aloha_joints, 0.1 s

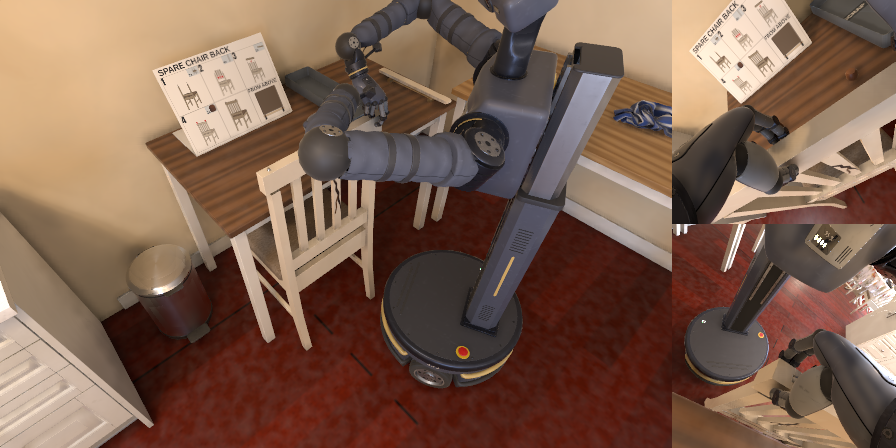R joints 106 34 -106 102 139 -82 -95, 390 -90 936, 0 0 -100, -90 43 0, 24, tips 15 28 124, 24 67 125, 6 67 125, -9 41 57, -21 41 52. L joints 116 43 -113 126 68 -56 66, 474 89 938, 0 0 -100, -90 43 0, 24, tips 15 -28 124, 24 -67 125, 6 -67 125, -10 -41 57, -21 -41 52. Torso joints 604. Base. Camera 52 943 1641, 28 -61 -74, -92 -40 -2
[2.018, 0.754, -1.972, 2.198, 1.183, -0.977, 1.160, 0.25, 0.015, -0.028, 0.124, 0.024, -0.067, 0.125, 0.006, -0.067, 0.125, -0.010, -0.041, 0.057, -0.021, -0.041, 0.052, 1.853, 0.593, -1.850, 1.788, 2.426, -1.423, -1.654, 0.25, 0.015, 0.028, 0.124, 0.024, 0.067, 0.125, 0.006, 0.067, 0.125, -0.009, 0.041, 0.057, -0.021, 0.041, 0.052, 0.604, 0.000, 0.000, 0.000]

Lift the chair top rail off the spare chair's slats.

[2.033, 0.755, -1.961, 2.199, 1.208, -0.986, 1.151, 0.09, 0.019, -0.060, 0.111, 0.021, -0.048, 0.119, 0.005, -0.049, 0.118, -0.010, -0.042, 0.056, -0.021, -0.041, 0.051, 1.859, 0.594, -1.843, 1.787, 2.431, -1.432, -1.648, 0.10, 0.019, 0.060, 0.111, 0.022, 0.049, 0.119, 0.005, 0.050, 0.118, -0.010, 0.042, 0.057, -0.021, 0.041, 0.051, 0.604, 0.000, 0.000, 0.000]
